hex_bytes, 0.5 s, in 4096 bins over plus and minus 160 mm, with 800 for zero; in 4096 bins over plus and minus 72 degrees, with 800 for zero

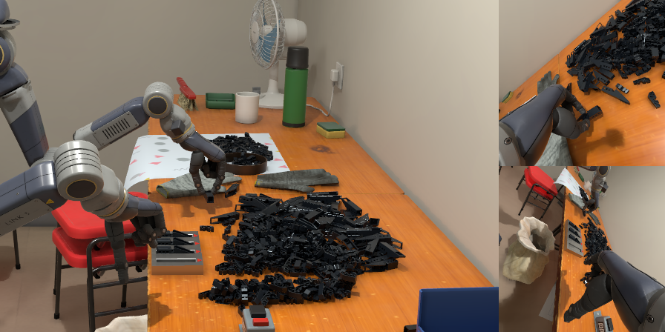R -159 533 1236, 25 97 6, 29 -14 95, 72, tips 15 -12 123, 16 105 124, 6 43 74, -9 40 67, -21 39 59. L -69 578 1751, 0 100 0, -97 0 -25, 3, tips 15 -33 124, 16 -60 125, 7 -44 68, -10 -40 61, -21 -40 55. Base. Camera 1377, 1 28 96, 100 -4 0

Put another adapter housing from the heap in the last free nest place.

8008008008008008004038008008008008008008008008008008008008008008008E285B7B97EA80088DFE6800800800800800800800800800800800800800800800800800800
